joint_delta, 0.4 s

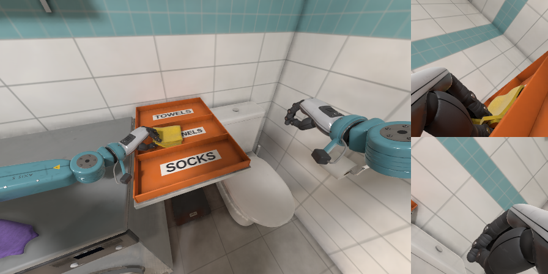R joints 152 52 -145 130 5 -43 115, 593 -189 160, 61 19 -77, 74 22 64, 0, tips 13 57 115, 21 44 119, 3 56 123. L joints 76 78 -87 123 -39 -27 115, 577 259 39, 67 -27 -69, -64 26 -72, 5, tips 13 -30 125, 21 -49 125, 4 -52 127. Torso joints 186. Base. Head 9 40. Camera 206 13 397, 76 11 -65, 15 -99 0

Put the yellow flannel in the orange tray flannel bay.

R500500500500500500500520t501472510i501520506m500508503 L501500500500502500498517t503502499i500482500m500485498 E500500
